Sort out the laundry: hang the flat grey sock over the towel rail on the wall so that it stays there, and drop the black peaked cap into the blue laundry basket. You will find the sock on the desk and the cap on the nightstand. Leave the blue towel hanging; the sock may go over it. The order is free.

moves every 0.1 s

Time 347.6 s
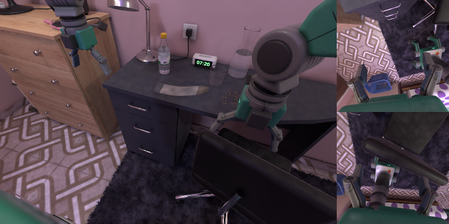C545 R542578308498600503591503458116e572470254 L436570370502600498591497459116e435464304 E524545

R500501499 L500500499
B499505500
B497517500
B494533499
R495500500 L495503500 B492547499
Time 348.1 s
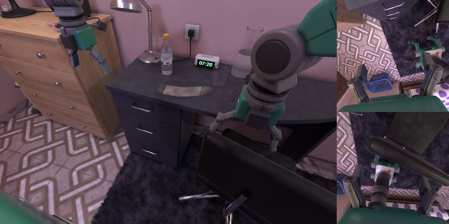C545 R541579309497600503591504458116e570470255 L434569371501600499591498459116e433464305 E524545

B491555499
B490555499
B491546499
B494532499
B497515500
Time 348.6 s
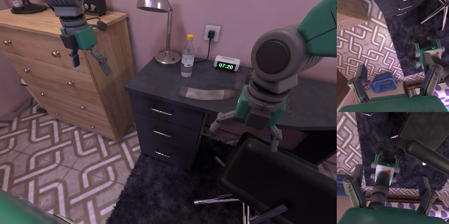C545 R543578308500600502591501458116e575470253 L436571370504600498591496459116e438464303 E524545

B501506500
B506509500
B511520500
B514532500
B519543500
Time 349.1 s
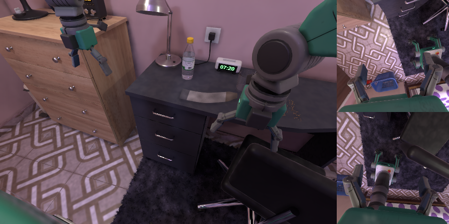C545 R541579309497600503591504458116e571470254 L434569371501600499591498459116e433464303 E524545

B523551500
B526555499
B528558499
B530561500
B531563500
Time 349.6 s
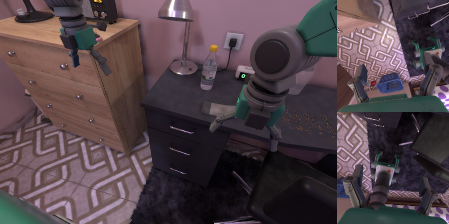C545 R542578308498600503591503458116e573470252 L435570371502600498591497459116e436464302 E524545

R501501499 B531563500
B530563499
B529561499
B527557500
B524551500
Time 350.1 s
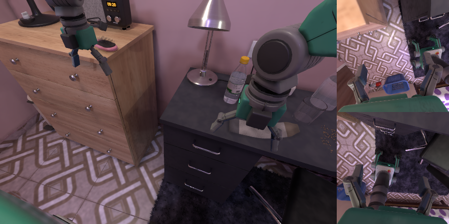C545 R544578309499600503591502458116e579470253 L437570371504600498591496459116e442464303 E524545

B520544498
B517535499
B514525501
B509515502
hold
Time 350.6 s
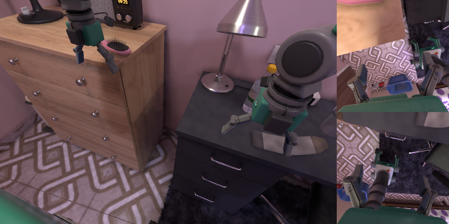C546 R551577304498600502591502458116e588467246 L444569366503600498591497459116e451460295 E524545

hold
hold
hold
hold
hold
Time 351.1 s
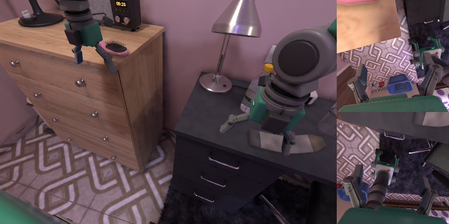C546 R549577305498600502591503458116e584467248 L442569367502600498591497459116e447460296 E524545

hold
hold
hold
hold
hold
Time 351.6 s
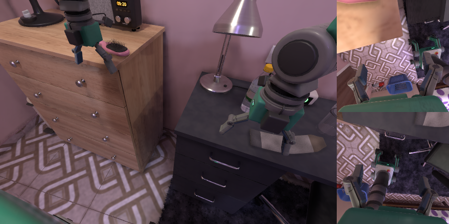C546 R549577305498600502591503458116e584467248 L442569367502600498591497459116e447461297 E524545

R516501511500499500460 L499501498
R531501525500498500460 L499501498
R541503533500498500460
R542507533501498500460
R540514530501498500461
